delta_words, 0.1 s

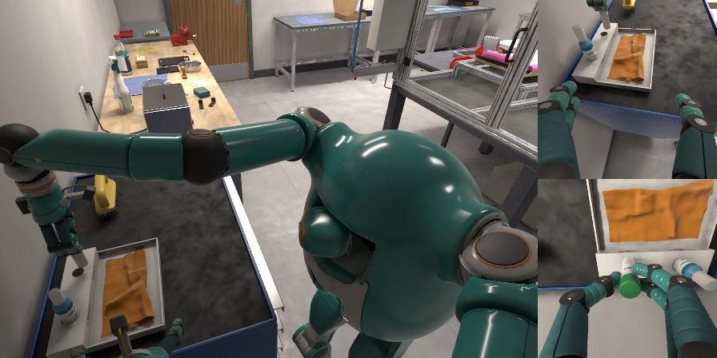R -414 501 452, 2 100 -2, 34 -2 -94, 12, tips 0 -14 144, 12 15 146, -12 15 146. L -224 514 252, -43 61 67, 88 11 46, 126, tips 0 75 145, 12 -74 146, -12 -74 147. Base. Camera 619, -1 60 80, 100 1 0

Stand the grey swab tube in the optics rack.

R left 10 down 4 near 4 tipaway 0 close 12t500512495i500490497m500490497 L right 0t500500500i500501500m500500499 B500500500
